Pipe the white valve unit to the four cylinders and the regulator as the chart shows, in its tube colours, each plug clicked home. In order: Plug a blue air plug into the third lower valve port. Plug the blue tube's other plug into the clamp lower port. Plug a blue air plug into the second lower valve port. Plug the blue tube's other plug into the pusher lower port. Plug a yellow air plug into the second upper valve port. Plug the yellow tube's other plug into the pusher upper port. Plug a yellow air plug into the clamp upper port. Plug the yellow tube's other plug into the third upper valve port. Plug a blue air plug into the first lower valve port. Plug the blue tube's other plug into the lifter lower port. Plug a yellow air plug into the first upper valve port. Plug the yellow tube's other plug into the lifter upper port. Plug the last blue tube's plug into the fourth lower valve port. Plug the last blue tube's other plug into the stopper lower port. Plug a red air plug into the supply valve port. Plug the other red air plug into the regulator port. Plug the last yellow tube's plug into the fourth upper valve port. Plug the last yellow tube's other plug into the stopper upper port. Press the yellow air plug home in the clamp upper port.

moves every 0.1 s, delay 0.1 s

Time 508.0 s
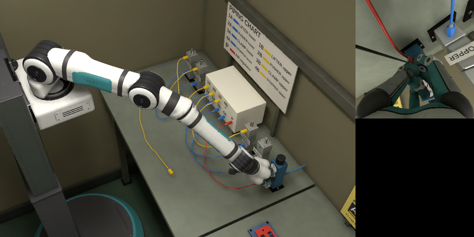C547 R587832479554580526572440535024t500532589i510496646m497489624r508486607l491495645e474722487

Ri502499499l498499499
Ri507498500l493498500
Ri508498500l492498500
Ri508498500l492498500
Ri503500501l497500501
R498498499i499501501l500501501
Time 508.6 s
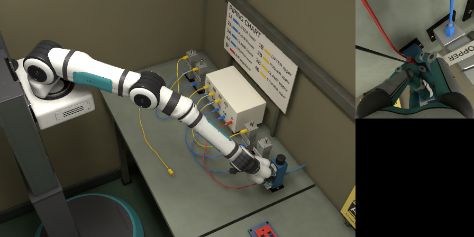C547 R588832480554580526572440535024t500532589i517493645m497489624r509486607l484493645e474722487

Rl502502501
Ri498501501
hold
hold
hold
R495499499501500498500
